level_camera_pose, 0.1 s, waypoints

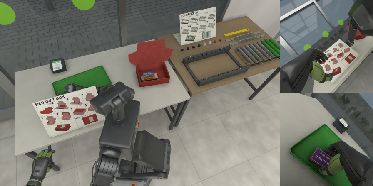R -556 1299 845, -1 100 1, -59 -2 81, 51, tips 15 11 125, 21 77 126, 4 77 126, -12 77 122, -27 78 110. L -456 1037 258, 2 79 62, -3 62 -79, 51, tips 15 -14 124, 21 -79 125, 4 -80 125, -12 -80 122, -28 -82 109. Base. Camera 1319, 2 83 55, 100 -2 0
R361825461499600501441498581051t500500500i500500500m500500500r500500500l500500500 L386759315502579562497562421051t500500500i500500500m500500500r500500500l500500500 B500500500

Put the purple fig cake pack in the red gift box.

R361825461499600502441498581036t500518497i499493498m501499499r500498500l500497499 L386759315502579561497561421051
